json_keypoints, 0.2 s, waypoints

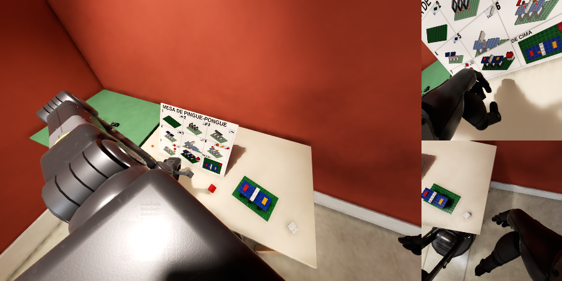R 331 -329 317, -57 29 -77, 82 8 -57, 96, tips 15 -12 123, 21 106 124, 4 106 125, -13 107 122, -28 104 102. L 178 367 72, -2 -1 -100, -79 -61 2, 11, tips 18 -28 106, 18 -65 107, 7 -44 74, -10 -40 66, -21 -39 59. Base. Head 40 52. Camera 47 48 724, 47 39 -79, 64 -77 0
{"right": {"points": [399.6, -364.1, 409.6, 284.0, -333.3, 350.7, 378.6, -324.4, 284.1], "thumb": [14.9, -12.0, 123.1], "index": [21.1, 105.7, 124.2], "middle": [4.0, 106.3, 125.3], "ring": [-12.5, 106.7, 121.6], "little": [-28.2, 104.4, 102.2]}, "left": {"points": [180.6, 368.7, 191.5, 165.6, 357.8, 71.9, 190.2, 376.9, 71.1], "thumb": [17.7, -28.5, 106.3], "index": [17.5, -65.5, 107.5], "middle": [6.6, -43.8, 73.8], "ring": [-9.6, -39.9, 66.2], "little": [-21.5, -38.9, 59.2]}, "base": [0.0, 0.0, 0.000], "head": [0.697, 0.908]}

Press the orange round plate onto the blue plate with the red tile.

{"right": {"points": [399.8, -364.3, 409.5, 284.3, -333.4, 350.5, 378.9, -324.6, 283.9]}, "left": {"points": [168.0, 417.3, 190.4, 154.3, 406.0, 70.7, 177.9, 427.1, 70.2], "thumb": [17.7, -28.3, 106.3], "index": [18.3, -65.4, 107.8], "middle": [6.6, -43.8, 73.9], "ring": [-9.8, -39.9, 65.6], "little": [-21.1, -39.7, 58.6]}, "base": [0.0, -0.1, 0.000]}
